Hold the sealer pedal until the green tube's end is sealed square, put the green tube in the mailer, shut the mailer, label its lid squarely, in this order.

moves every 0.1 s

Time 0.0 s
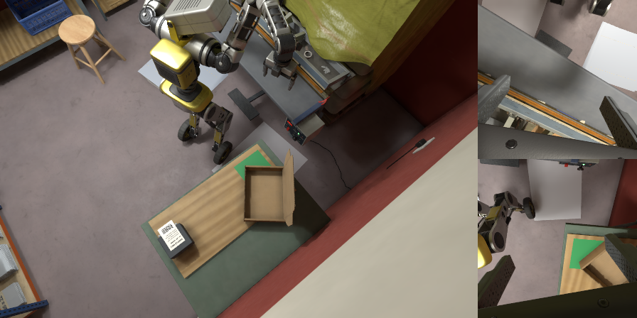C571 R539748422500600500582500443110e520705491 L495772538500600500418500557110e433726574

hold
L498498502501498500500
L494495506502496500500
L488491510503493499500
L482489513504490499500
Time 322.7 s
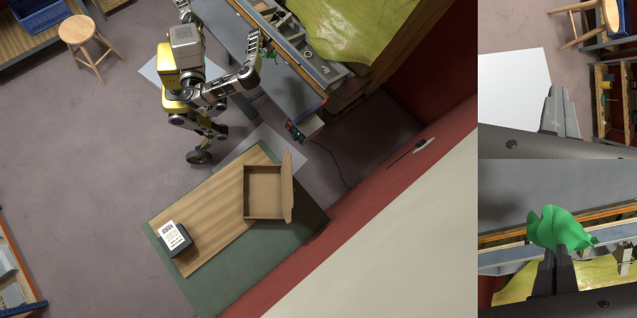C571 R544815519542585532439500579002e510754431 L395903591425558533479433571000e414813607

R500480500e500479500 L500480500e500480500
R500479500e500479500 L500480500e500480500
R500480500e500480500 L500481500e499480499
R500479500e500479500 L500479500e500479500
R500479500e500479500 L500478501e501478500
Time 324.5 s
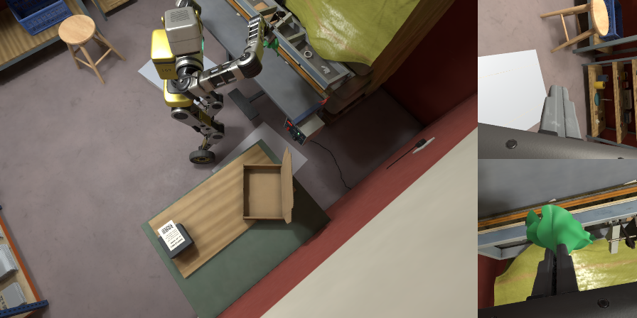C571 R544796519542585532439500579002e510733431 L395885591425558533480433571000e413793606

B497500500
B496500500
B495500500
B495500500
B495500500
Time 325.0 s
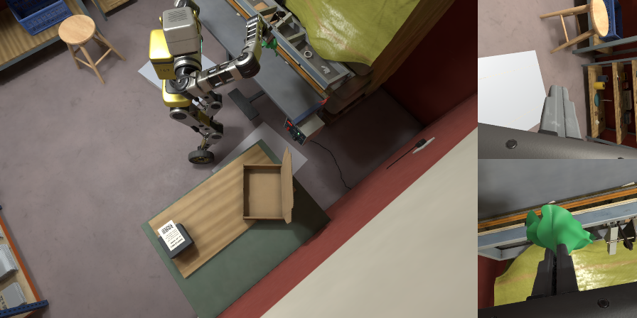C571 R541796519543585532439500579002e508733431 L393885591425558533480433571000e411793606

B494500500
B493500500
B492500500
B492500500
B491500500
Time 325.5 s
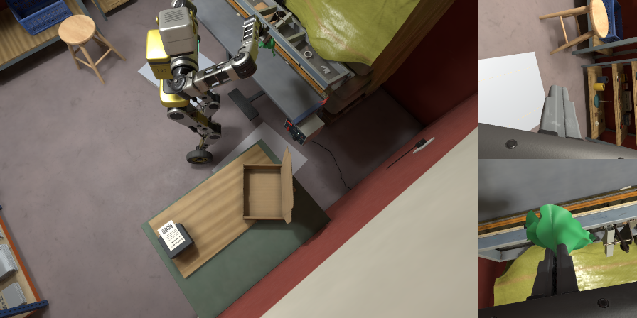C571 R538796518542585532439500579002e504733431 L389885591425558533480433571000e407793606

B491500500
B490500500
B490500500
B490500500
B490500500
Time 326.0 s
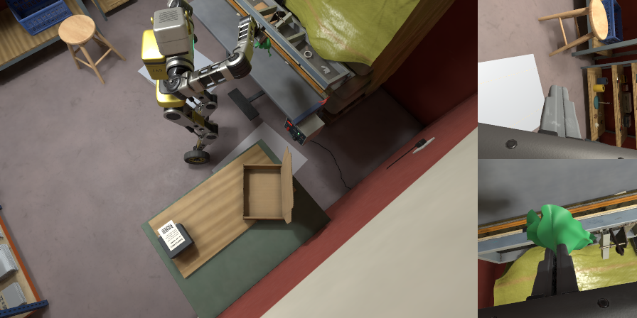C571 R532796518543585532439500579002e499733431 L384885590425558533480433571000e402793605

B489500500
B489500500
B489500500
B489500500
B489500500
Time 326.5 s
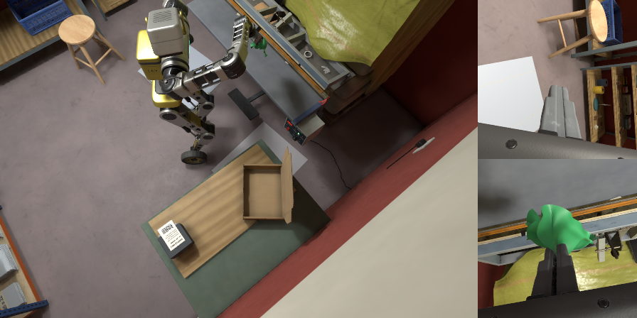C571 R527796518542585532439500579002e493733431 L378884590425558533480433571000e396793605

B489500500
B489500500
B489500499
B490500499
B490500500
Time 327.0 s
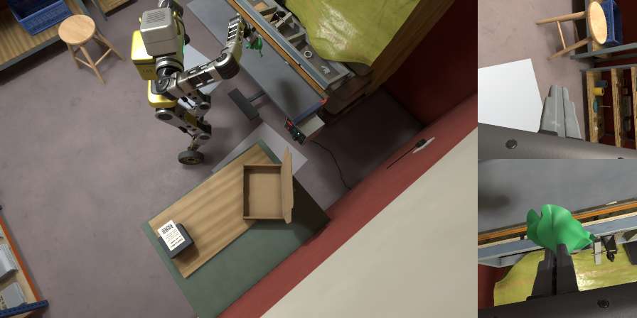C571 R521796517543585532439500579002e487733430 L373885590425558533480433571000e390793605

B490500501
B490500500
B491500500
B492500500
B492500500
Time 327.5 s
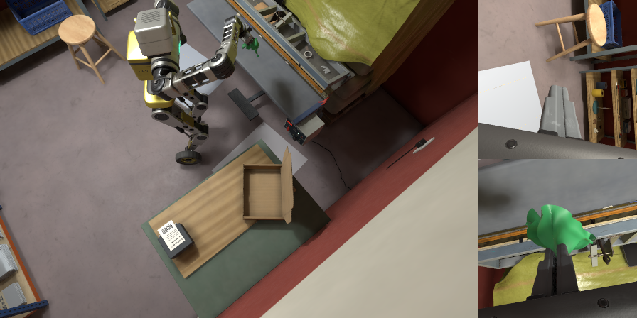C571 R516796517543585532439500579002e482733430 L367884590425558533480433571000e385793605

B492500500
B501500500
hold
hold
hold
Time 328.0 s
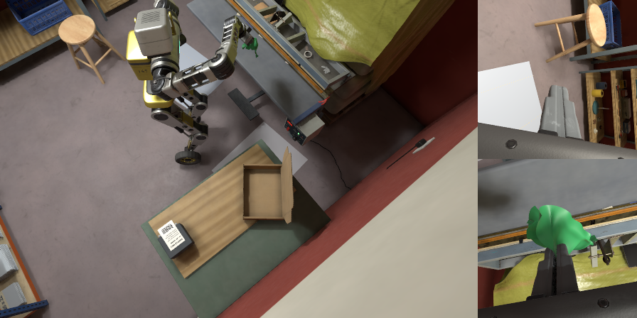C571 R516796517542585532439500579002e481733430 L367884590425558533480433571000e385793605

hold
hold
hold
hold
hold
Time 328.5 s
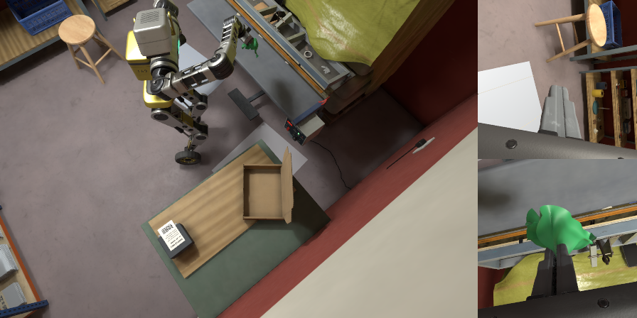C571 R515796517543585532439500579002e481733430 L367884590425558533480433571000e385793605

hold
hold
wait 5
B501500500
B504500500
B506500500
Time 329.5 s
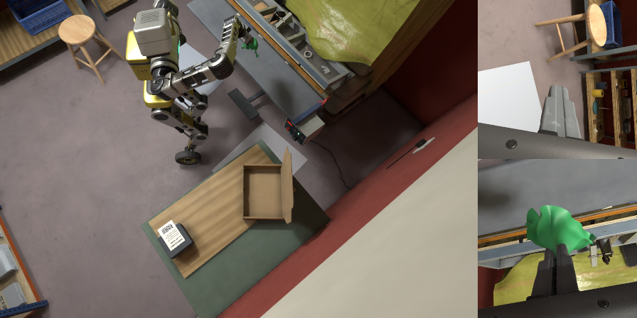C571 R515796517543585532439500579002e482733430 L367885590425558533480433571000e385793605

B505500500
B499500500
hold
hold
hold
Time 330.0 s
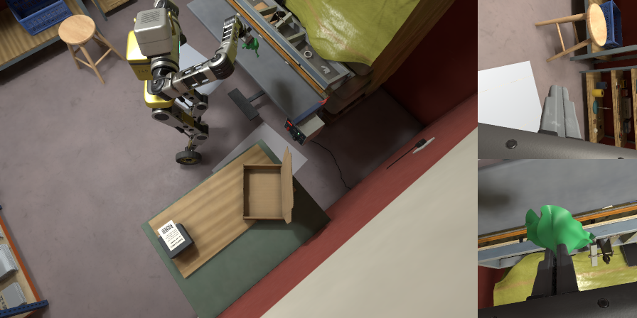C571 R516796517543584532439500579002e482733430 L368885590425558533479433571000e386793605

hold
hold
hold
hold
hold
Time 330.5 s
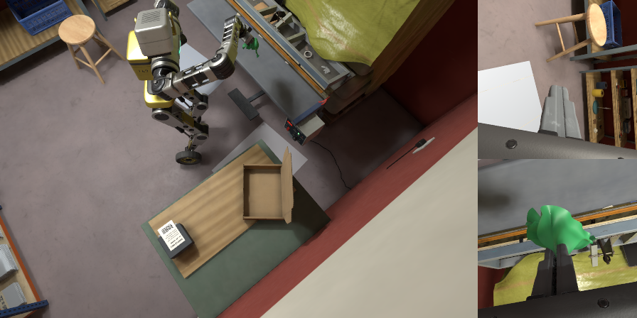C571 R516796517543585532439500579002e482733430 L368884590425558533480433571000e386793605

hold
hold
hold
hold
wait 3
L503500499
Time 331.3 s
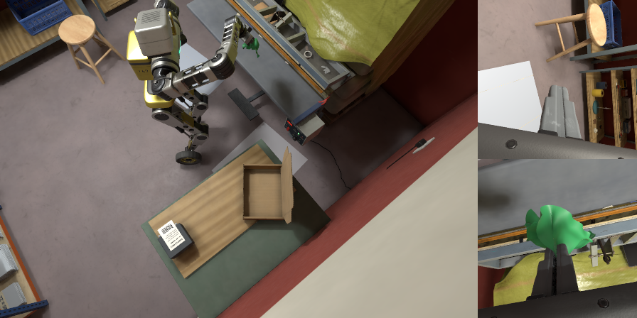C571 R516796517543585532439500579002e482733430 L368884590425558533480433571000e386793605

L509501499501498498500
L516501498501497497500e507501502
L523501497501496496500
L529500495502495495500e513502504
L534498494502494494500
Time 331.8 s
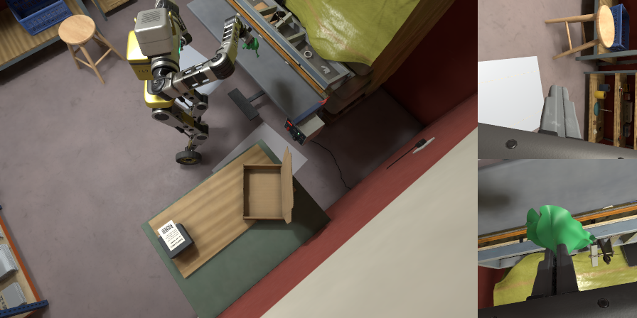C571 R516796517543585532439500579002e482733430 L380885588427562530470433568000e389794606

L539496494502493493500e518500506
L543494494503492492500e521499506
L547491493503491492500e522497506
L549487492503490492500e522495506
L549483492503490492500e521493506
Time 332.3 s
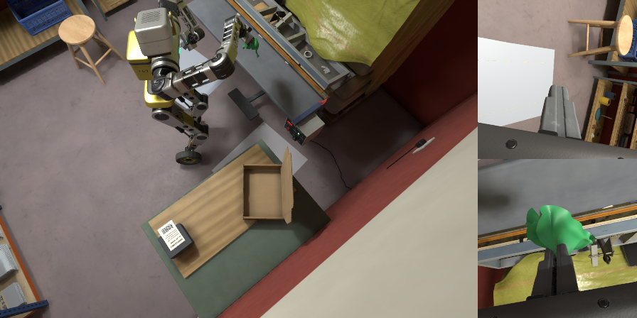C571 R516796517543585532439500579002e482733430 L401881584433570522452435559000e400793609

L548478492503490492500e521491506
L548474491502489492500e520488506
L545471492502489492500e518486506
L542468492502489492500e516484505
L538465492502489493500e514483505
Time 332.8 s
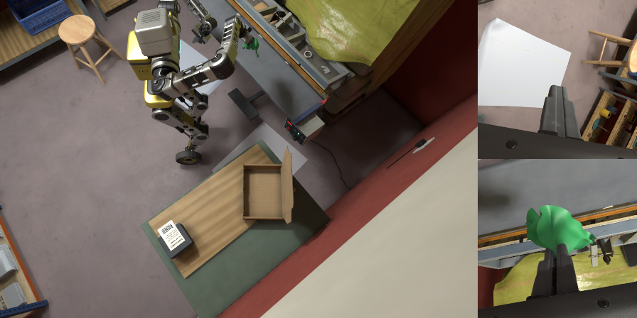C571 R516796517543585532439500579002e482733430 L428864579441580512431442543000e410786612

L533463492502489494500
L528463492502489494500e509482503
L524463492502490494500
L519464493502490495500e504481502
L514466493501491496500
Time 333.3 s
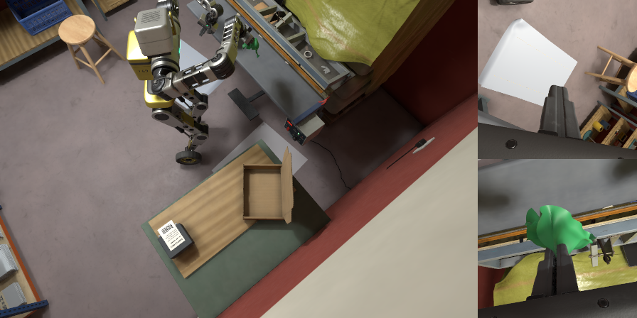C571 R516796517543585532439500579002e482732430 L441844575448585505418449526000e415777613

L512468494501491496500
L508471494501492497500
L506474494501493498500
L504478495500494498500
L502481496500495498500
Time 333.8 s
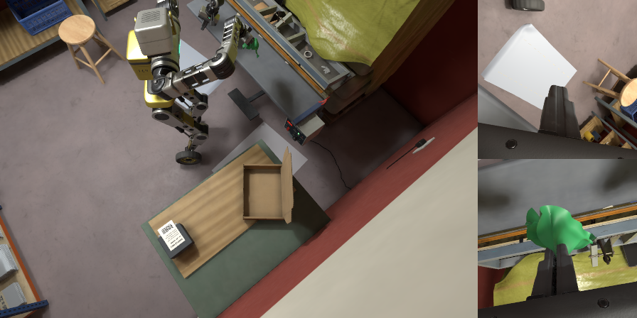C571 R516796517542585532439500579002e483732430 L445830572453588500413453514000e414769614

L501485497500496499500
L501490497500497499500e497497500
L500494498
hold
hold
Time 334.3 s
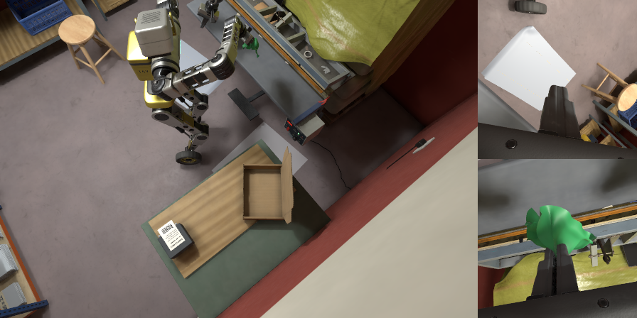C571 R516796517543585532439500579002e482733430 L445826571454589498412455511000e413767614

hold
L500500500
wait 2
B500500498
B500500495
B500500493
B501500492
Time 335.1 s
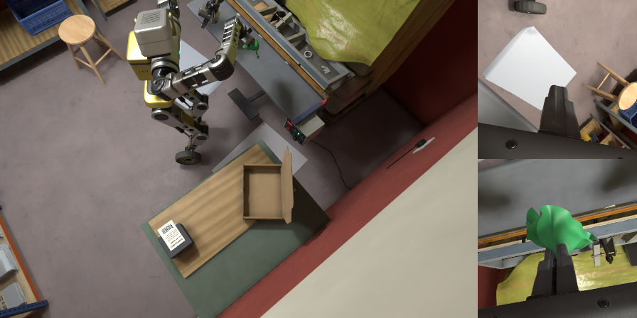C571 R517796516543585532440500580002e482733429 L447826570454589499412454512000e414767614

B501500490
B500500488
B500500486
B501500485
B501500484
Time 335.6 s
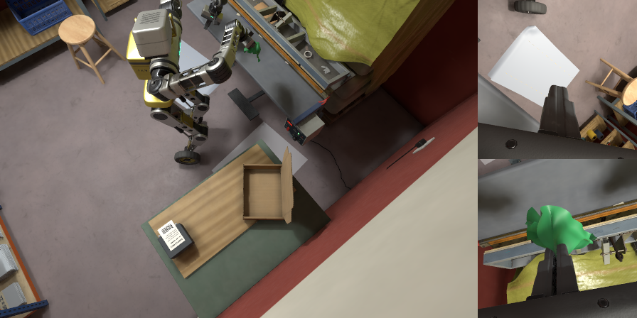C571 R518796511544584530444500583002e479733425 L451826568454589501412455516000e421767613

B500500484
B500500483
B501500482
B501500482
B501500483
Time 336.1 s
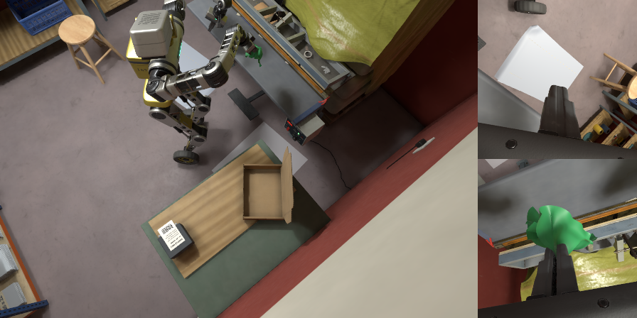C571 R520796503546585527449500586002e476733421 L456826565454589504414454522000e429767612

B500500484
B500500485
B501500486
B501500487
B500500488
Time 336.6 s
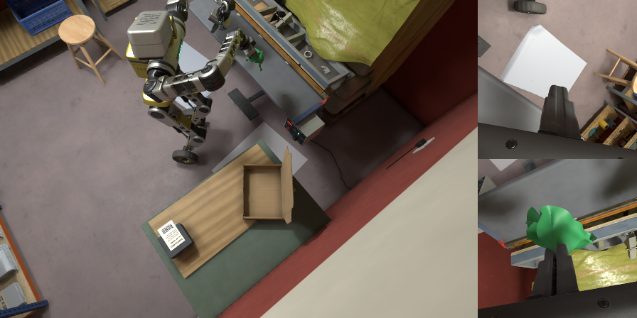C571 R522796496548585524455500589002e473733417 L462826562454589506415454527000e437767610

B500500490
B500500492
B500500494
B500500496
hold
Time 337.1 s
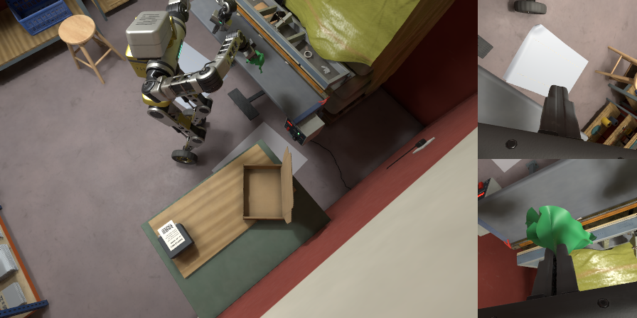C571 R522796493548585523457500590002e471733415 L463826560455589508416454529000e440767609

B500500499
B501500497
B501500494
B500500491
B500500489
